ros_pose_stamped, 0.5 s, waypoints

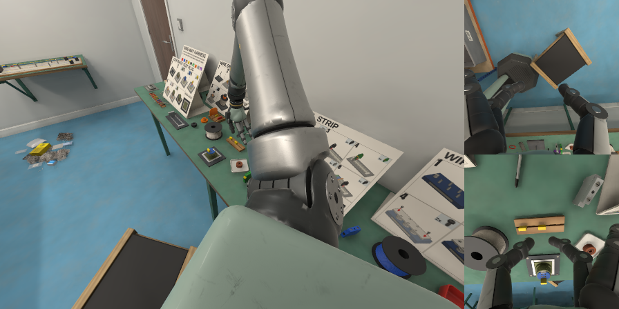R 391 -697 84, 0 0 -100, -90 43 0, 23, tips 0 -21 145, 23 103 129, 0 19 146, -23 101 131. L 454 148 214, 0 0 -100, 82 -57 0, 57, tips 0 38 145, 23 -102 130, 0 -36 146, -23 -99 133. Base. Head -63 43. Camera 92 -76 588, 33 -65 -69, -89 -46 0
right_pose: {position: {x: 0.3913, y: -0.6970, z: 0.0844}, orientation: {x: -0.536, y: 0.844, z: 0.002, w: 0.001}}
right_gripper: {position: 0.0229}
right_thumb: {thumb_x: 0.0000, thumb_y: -0.0214, thumb_z: 0.1446}
right_index: {index_x: 0.0230, index_y: 0.1027, index_z: 0.1290}
right_middle: {middle_x: 0.0000, middle_y: 0.0192, middle_z: 0.1463}
right_ring: {ring_x: -0.0230, ring_y: 0.1010, ring_z: 0.1307}
left_pose: {position: {x: 0.4539, y: 0.1482, z: 0.2139}, orientation: {x: -0.886, y: -0.463, z: -0.001, w: 0.001}}
left_gripper: {position: 0.0565}
left_thumb: {thumb_x: 0.0000, thumb_y: 0.0381, thumb_z: 0.1445}
left_index: {index_x: 0.0230, index_y: -0.1022, index_z: 0.1296}
left_middle: {middle_x: 0.0000, middle_y: -0.0361, middle_z: 0.1462}
left_ring: {ring_x: -0.0230, ring_y: -0.0987, ring_z: 0.1326}
base: {forward: 0.0000, left: 0.0000, turn_left: 0.000}
head: {pan: -1.094, tilt: 0.756}

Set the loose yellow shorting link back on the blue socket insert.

right_pose: {position: {x: 0.3875, y: -0.6966, z: 0.0317}, orientation: {x: -0.535, y: 0.845, z: 0.001, w: 0.001}}
right_gripper: {position: 0.0231}
right_thumb: {thumb_x: 0.0000, thumb_y: -0.0213, thumb_z: 0.1447}
right_index: {index_x: 0.0230, index_y: 0.1025, index_z: 0.1288}
right_middle: {middle_x: 0.0000, middle_y: 0.0195, middle_z: 0.1464}
right_ring: {ring_x: -0.0230, ring_y: 0.1029, ring_z: 0.1289}
left_pose: {position: {x: 0.4544, y: 0.1488, z: 0.2136}, orientation: {x: -0.886, y: -0.463, z: 0.000, w: 0.001}}
left_gripper: {position: 0.0572}
left_thumb: {thumb_x: 0.0000, thumb_y: 0.0386, thumb_z: 0.1444}
left_index: {index_x: 0.0230, index_y: -0.1022, index_z: 0.1297}
left_middle: {middle_x: 0.0000, middle_y: -0.0365, middle_z: 0.1463}
left_ring: {ring_x: -0.0230, ring_y: -0.1028, ring_z: 0.1286}
base: {forward: 0.0001, left: 0.0000, turn_left: 0.000}
